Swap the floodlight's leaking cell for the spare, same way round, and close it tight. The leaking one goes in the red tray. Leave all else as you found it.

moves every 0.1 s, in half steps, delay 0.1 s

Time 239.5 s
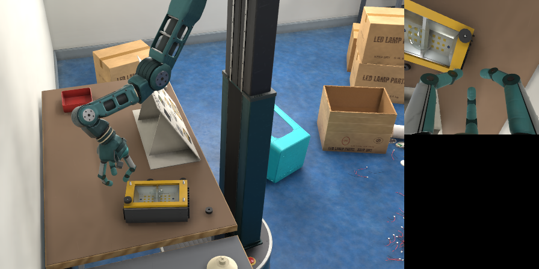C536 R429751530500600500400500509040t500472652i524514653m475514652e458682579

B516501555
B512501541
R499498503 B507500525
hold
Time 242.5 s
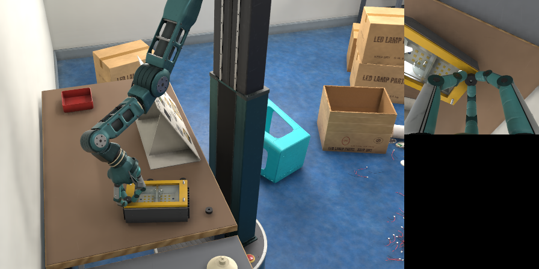C536 R438758515500600500401500484019t500481652i515508652m485509652e458679563

R499498498500404500500
R499498498500392500500t500525486i472484480m529483479
R499496498501390502500t500528483i469482476m531482475
R499496498501390502500t500530481i466481472m534480471
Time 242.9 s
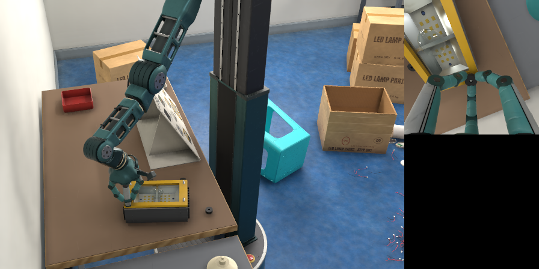C536 R439758515501600499433500426018t500482652i514508651m485509652e457671553

R497498499501390502500
R497498499501390502500m534480472
R497496499499392503500
R496496498498390501500
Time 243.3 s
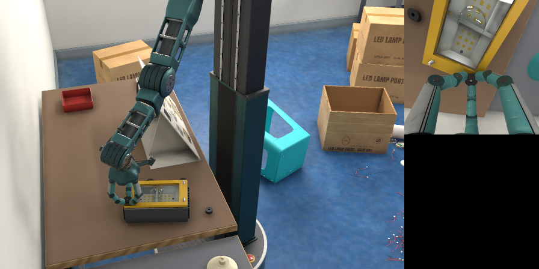C536 R439758515500600500506500400017t500482652i514508651m485508651e464672551

R496498498500390500500
R496498498499392503500
R498498497499390503500
R498498497498390501500
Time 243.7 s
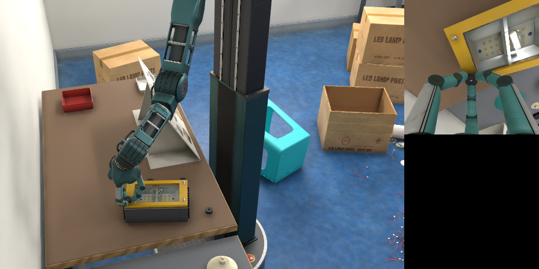C536 R439758515501600500575500434017t500482651i514508651m485508651e473683561

R496498498498390501500
R498498497498390501500
R498498497497390499500
R498498497497390499500
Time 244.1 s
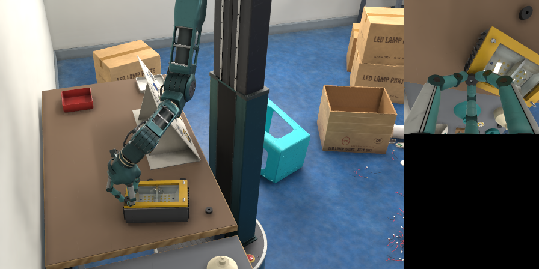C536 R439758515500600502600500507017t500483651i514508651m485509651e479691575

R498498497497394499500
R498498497497408499500
R498500497497428499500i465481472m534480472
R498500497497460499500i465482472m534480472
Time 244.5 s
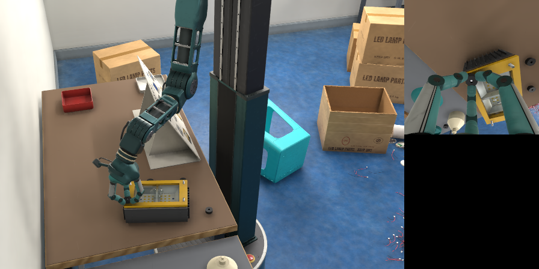C536 R438758515500600501571499570017t500483651i514508651m485509651e480695585

R498498497497486499500i465482472m533480473
Ri465482472m533480473
Ri465482472m534480473
Rt500522487i472486481m527484481
Rt500508496i490495495m510494495
R500500496500506500500t500499500i501500500m500500501
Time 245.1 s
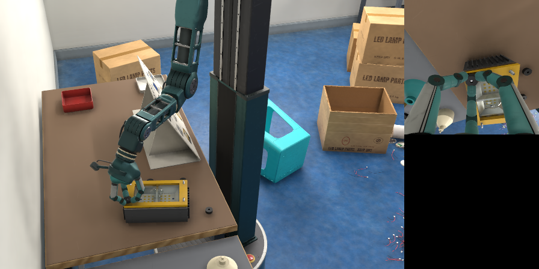C536 R438758515500600500562500578018t500483651i514508651m484509652e480695587

R500500496500524500500t500499500m499500500
R501500497499544498500t500498500i501500500
R502498499499572498500t500498500i501500499m499500499
R502498499501598497500t500494500i505503499m496502499
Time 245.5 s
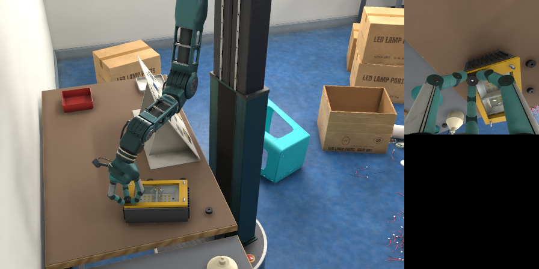C536 R438758515500600500578500563023t500481651i517510652m482510653e480695586

R502498499500612500500t500493501i507504500m493504500
R502500499500616500500t500494501i507504500m494503500
R503500501502618499500t500496501i504502501
R500500500502618499500
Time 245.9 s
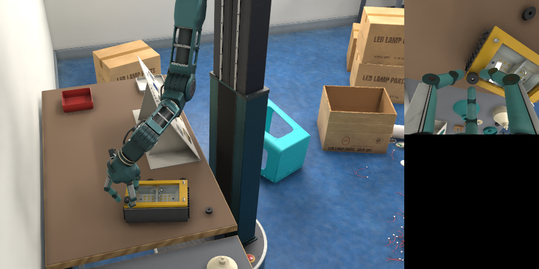C536 R438757515500600499599500490038t500473652i524514652m476514652e479692577

R500502500502616499500
R501502502502616499500i499500500
R499500503503616498500
R499498503503616498500
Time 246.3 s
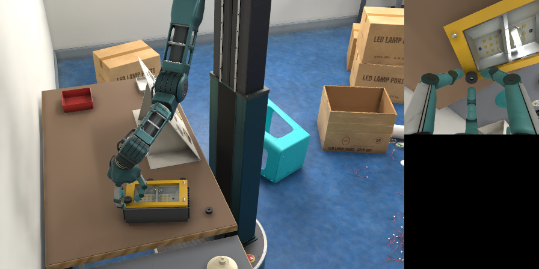C536 R438757514500600499559499419040t500472653i525514653m475514652e473684562

R501498502502616499500
R499498503502616499500
R499498503501616497500
R499498503499614498500
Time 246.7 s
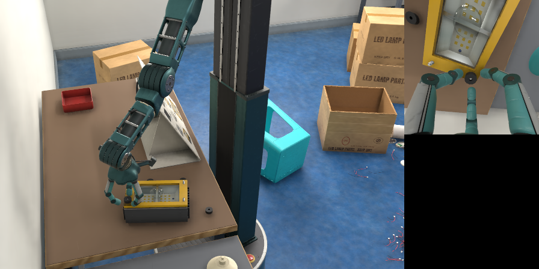C536 R438757515499600500480500402040t500472653i525514653m475514652e463672551

R501500502499616498500
R501500502499616498500
R500500500499614498500
R498502501500614500500
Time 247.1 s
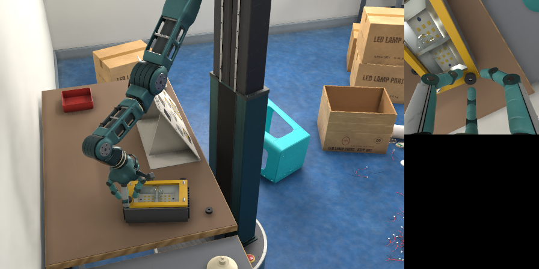C536 R438757515499600500414500449040t500472653i525514653m475514652e457673555

R499502503500616500500
R501500502497616499500
R501500502497616499500
R501500502498614501500
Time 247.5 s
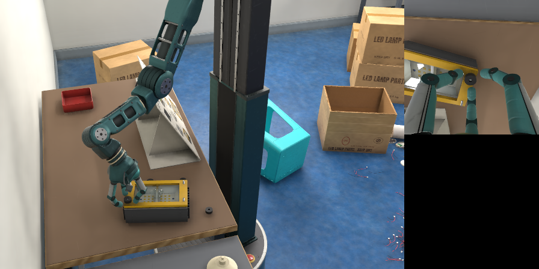C536 R438757515500600500405500530040t500472653i525514653m475514652e461683568

R501500502498614501500
R501502502498616501500
R500502500500616500500
R500502500501612502500
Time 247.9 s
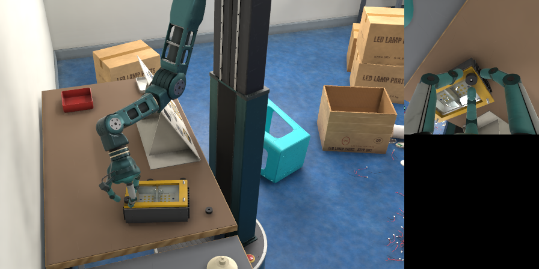C536 R438757515501600501458500591040t500472653i525514653m475514652e470692581

R502502499499598503500
R502506499498578504500
R499504498499546503500
hold
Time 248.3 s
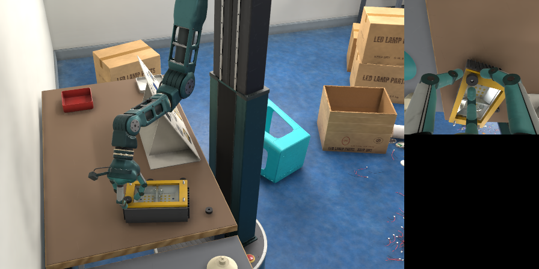C536 R438758515500600500521500598040t500472653i525514653m475514652e478695587

hold
R501502502500500500500
hold
Rt500503500i498499500m501499501
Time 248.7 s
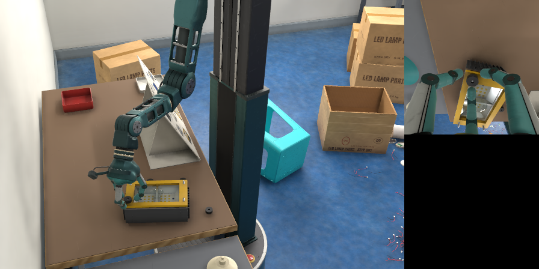C536 R438758515500600500525500597040t500472653i525514653m475514652e478695587

R501500502t500505500i495497500m503498501
R502500503t500505500m504498500
R500500504t500505500i495497500m505497500
R500500504500498500500t500505500i495497500m505497500
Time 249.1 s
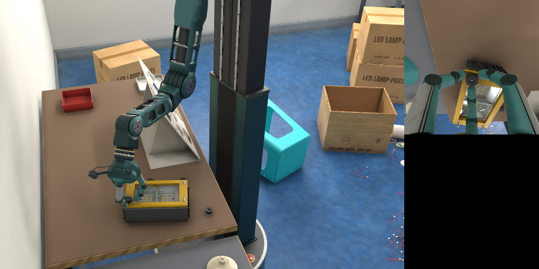C536 R439758515500600500524500597031t500477653i520512653m478512653e478695588

R501500502500482500500t500505500i495497500m505497500
R500500500500462500500t500501500i495497500m505497500
R500500500500430500500i495497500m505497500
R501498502500402500500t500503499i498499499m502499499
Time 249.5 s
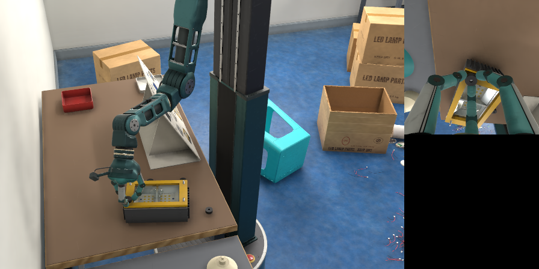C536 R439758516500600500506500600022t500480653i516509653m484510653e478695588

R500498500500388500500t500511496i491495495m510494495
R499500498502384499500t500518491i482489488m517490489
R499500498501384497500t500523488i475485483m522487485
R500498500499384498500t500521489m522487485
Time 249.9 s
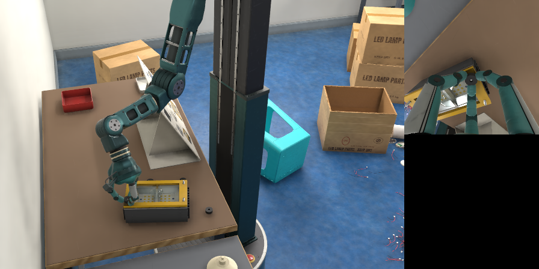C536 R438758516499600501432499573018t500481652i515509652m486508652e470691581

R500496500499384498500
R500498500502384499500
R500498500502384499500i476485484
R500496500500384500500
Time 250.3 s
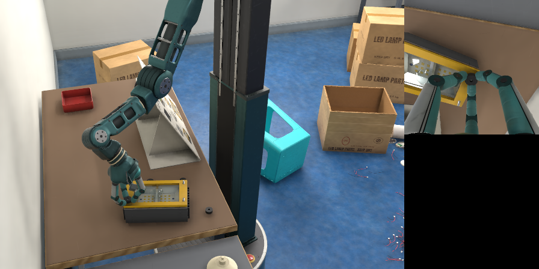C536 R438758515500600500400500499018t500482652i515509652m486508652e460683567

R501498502500386500500
R501498502500386500500
R501496502503384501500
R501498502503384501500
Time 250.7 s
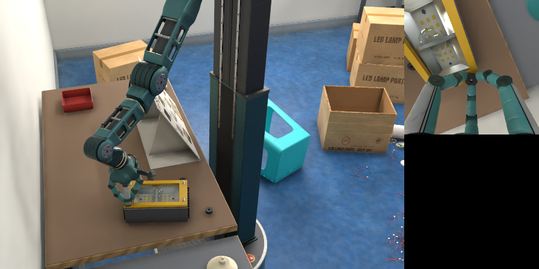C536 R438758515500600499433499425018t500482652i515509652m486508652e458673555

R501498502501384502500i476485484
R501498502500384500500i476485484
R501498502500384500500i476485484
R501498502501384502500i476484484
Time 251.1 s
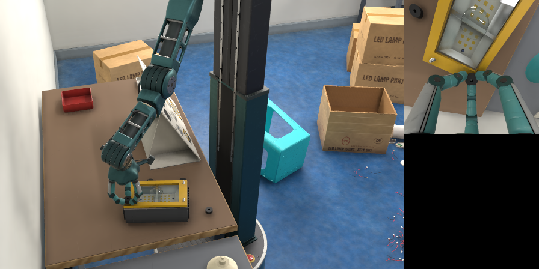C536 R439758515501600500511500401018t500482652i515509652m486508652e465674553

R501498502499384503500i476484484
R500498504498384501500i476484484
R500498504498384501500i476484484
R499498503498384501500i476484484
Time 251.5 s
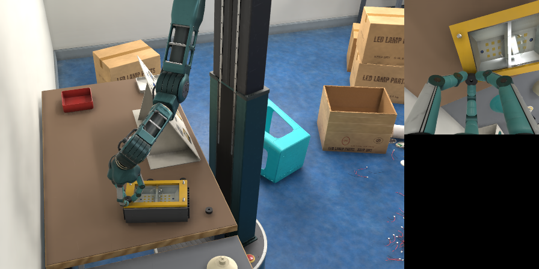C536 R439758515501600501581500442018t500482652i515509652m485508652e474685564

R499498503498384501500i476484483
R499498503498384501500i476484483
R499498503497386499500i476484484
R499498503497390499500i477484484
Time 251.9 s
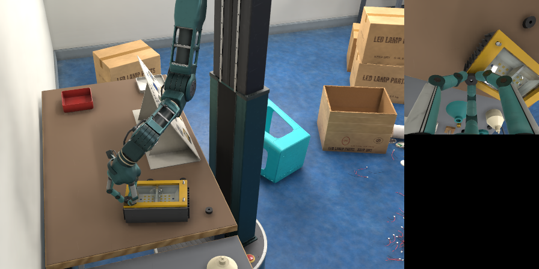C536 R439758515500600502598499521018t500482652i515509652m485508652e479692578

R499500503496402500500i477484484
R499500503496420500500i477484484
R498500501496452500500i477484484
R498500501497480499500i477484484
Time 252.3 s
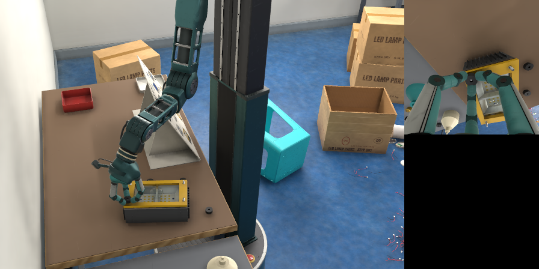C536 R439758515499600501566500575018t500482652i515508652m485508652e480695587

Ri477484484
Ri477484484
Rt500517492i480486487m520489488
Rt500507497i491494495m509495496
R498500501497506499500t500499500i501500500m500500501
R498500501497520499500t500499500m499500500
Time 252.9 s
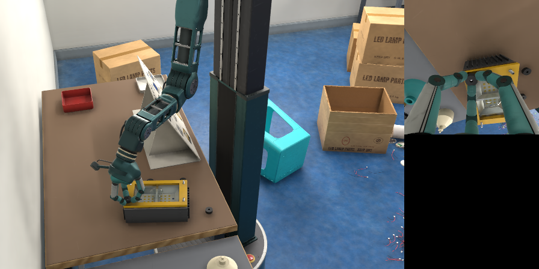C536 R439758515499600501562500578018t500482652i515509652m485509652e480695587

R500500500499538498500t500499500i501501500m499501500
R500498500499566498500t500498500i502501500m499501499
R500496500500592500500t500496499i504502500m497502499
R501494497500608500500t500491499i508505500m492504499
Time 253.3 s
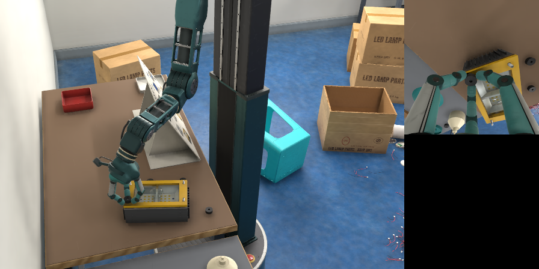C536 R439758516500600500581499559024t500479653i517510653m482510653e481695586

R500494496498614501500t500494500m492505500
R498498497500616500500m495503500
R499500498500616500500m499501500
R499498498502616499500
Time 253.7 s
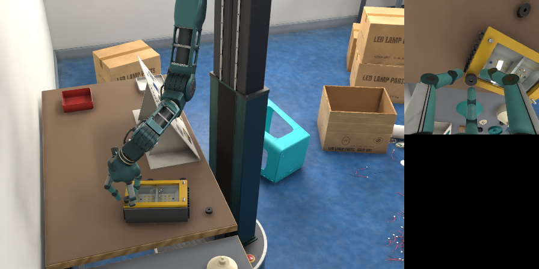C536 R439757516500600499598499483040t500472652i524514653m475515652e478691575

R501500497502614499500
R499498498502614499500
R500498500502616499500
R500498500500616500500
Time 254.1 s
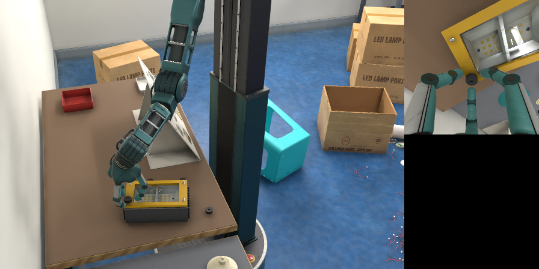C536 R439757515500600499554500416041t500472653i525514653m475515652e472682560

R498500501500614500500
R498500501499616498500
R499498498499616498500
R500498500499616498500
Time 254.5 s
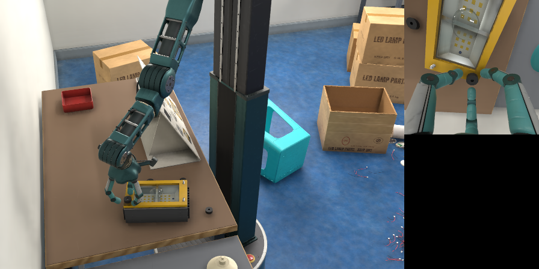C536 R439757515499600500473500404041t500472653i525514653m475515652e462673552

R498500501499614498500
R498500501499614498500
R500500500497616499500
R501500502497616499500
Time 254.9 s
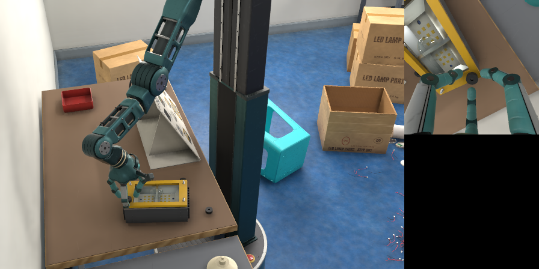C536 R438757515499600501411500455041t500472653i525514653m475515652e458675558

R499500503498616501500
R498500501500616500500
R500502500497616499500
R500502500498616501500
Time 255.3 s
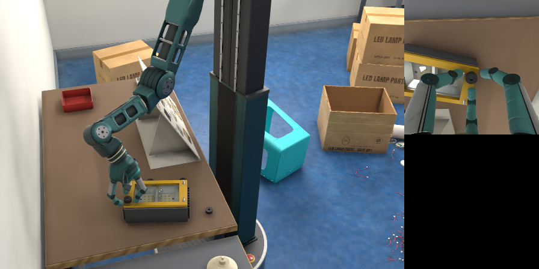C536 R438757516500600501407499536041t500472653i525514653m475515652e463686572

R501500502498616501500
R503500501498614501500
R501502502499614503500
R500504500499602503500
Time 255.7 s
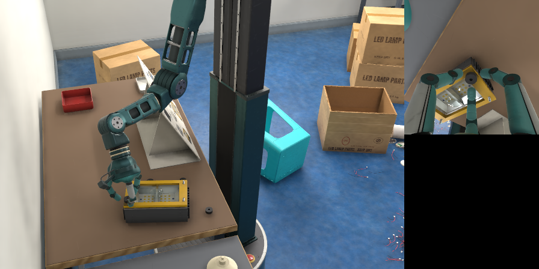C536 R439757516501600501464500593041t500472653i525514653m475515652e472693584

R499504498498584501500
R499504498498552501500
R499502498499522503500
R500502500
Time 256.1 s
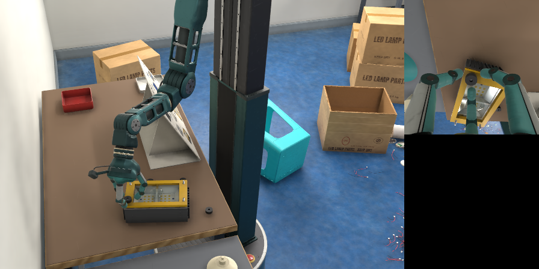C536 R438758515501600500523500597041t500472653i525514653m475515652e478695588

hold
hold
hold
R501500502
R502500503
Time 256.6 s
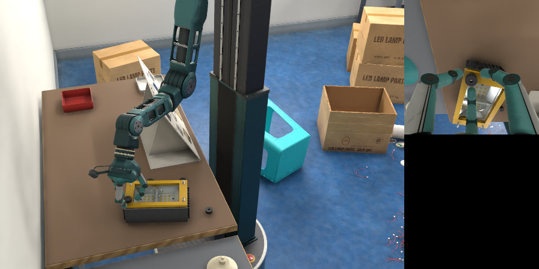C536 R438758515499600500525500597041t500472653i525514653m475515652e479695588

hold
hold
hold
Rt500504500i496498500m503498500
Rt500505500i495497500
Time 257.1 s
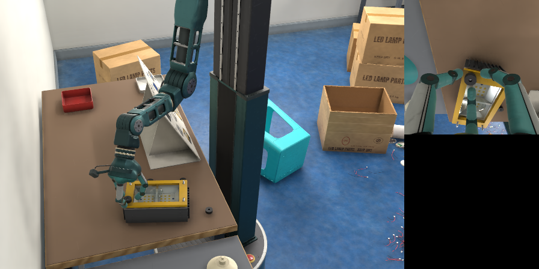C536 R439758516499600500524500597040t500472653i525514653m475514652e479695589

Rt500505500m504498500
Rt500505500i495497500m504498500
Rt500505500i495497500m504498500
Rt500505500i495497500m504498500
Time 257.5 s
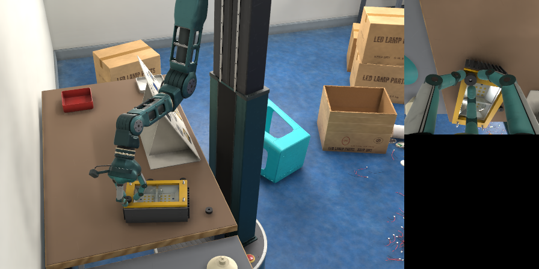C536 R439758516499600500524500597028t500478653i519511653m480512652e479695589

Rt500500499i495497500m504498501
Rt500499499i495497499m504498500
R501500502502494499500i499500499m504497500
R502500499502478499500m505497500
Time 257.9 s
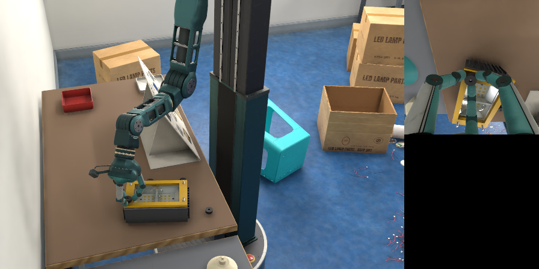C536 R439758516499600500524500597022t500478652i515509653m484509653e479695589

R502500499500454500500t500506498i492495496m506496497
R500500500500420500500t500512495i483490491m514492491
R498498501499396498500t500514494i480488489m516491489
R497498499499386498500t500515493i479488487m517490489
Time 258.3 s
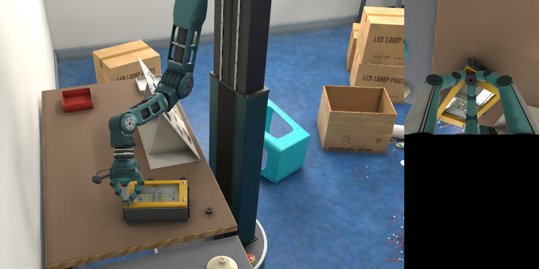C536 R439758516499600501482499598019t500480652i515509653m486508652e476695587

R499498498500384500500t500517492i477486486m519489488
R502498499500384500500t500518491i475485484m521488486
R502498499502384499500i474485483
R502498499502384499500
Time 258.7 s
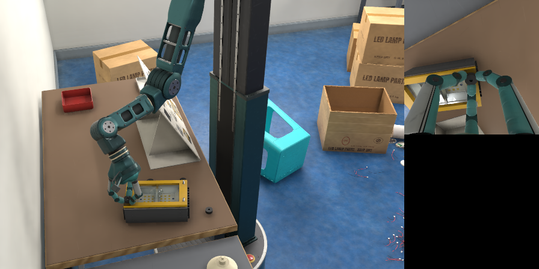C536 R438758516499600500415499553018t500481652i515509653m487508652e467689577

R503498501502384499500
R503498501502384499500
R503498501502384499500
R504498502503384501500
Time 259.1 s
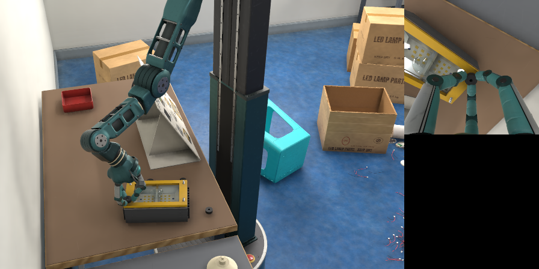C536 R438758515500600499404499472018t500481651i515509653m487508652e459680564

R504498502503384501500
R505498504503384501500
R505498504501384502500
R503498505501382502500
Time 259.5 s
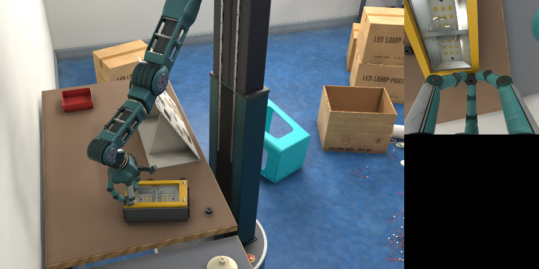C536 R438758515501600499455499410018t500481651i515508653m486508652e459671553

R503498505502382503500
R503498505502384503500
R503498505500384504500
R501498506499382503500
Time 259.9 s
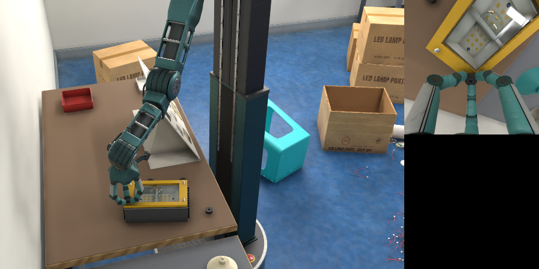C536 R439758515501600500537499407018t500481651i514508652m486508652e468678556

R501498506499382503500
R500498504499382503500
R500498504499384503500i474486483m523488486
R499498505498384504500i474486483m523488486
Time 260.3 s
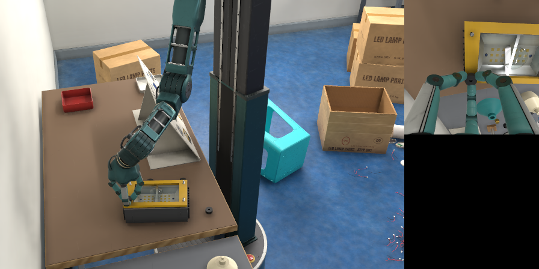C536 R439758515502600500594498465018t500481651i514508652m486508652e476688568

R499498505498384504500i474487483m523488486
R500498504497384502500i474487483m523488486
R499498503498390501500i474487483m523488486
R499500503497406502500i474487483m522488486
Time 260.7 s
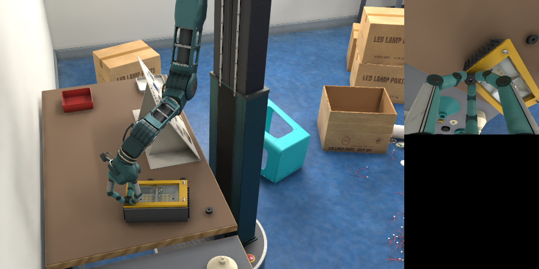C536 R439758515501600501589498545018t500481652i514508652m486508652e480694582

R498500501497428502500i473487483m522488486
R498500501497460502500i473487482m522488486
Ri473487482m522488486
Rt500514493i476489486m519490489
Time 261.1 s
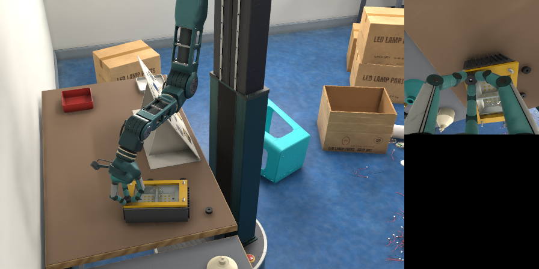C536 R439758516500600501563500578018t500481651i514508652m486508652e480695587

Rt500516492i474488484m521489487
Rt500510496i483492491m513493493
Rt500503499i495498498m504498498
R498500501500506500500t500499500i501500500m499500500
R498500501500524500500t500499500
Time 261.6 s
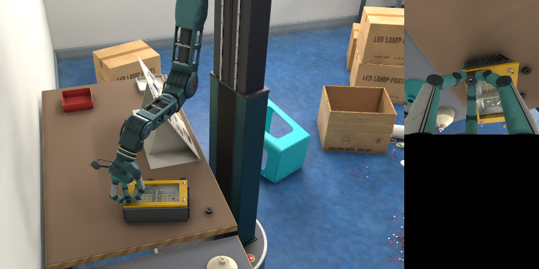C536 R439758516500600500563500578020t500480652i515509653m485509652e481695588

R500500500500546500500t500498500i501501500m499501500
R500498500500574500500t500498500i502501500m499501500
R500494500500596500500t500494500i507504500m493504500
R499494498500610500500t500492500i508505500m491505500
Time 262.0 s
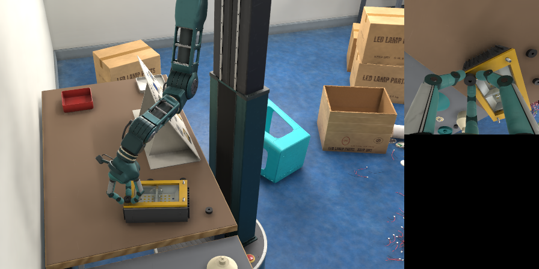C536 R439757516500600500589500547025t500477652i517510653m482510653e481695585

R500498496500614500500t500495500
R501500497501616502500t500499500m497502500
R499500498503616501500
R499498498502616499500m501500500
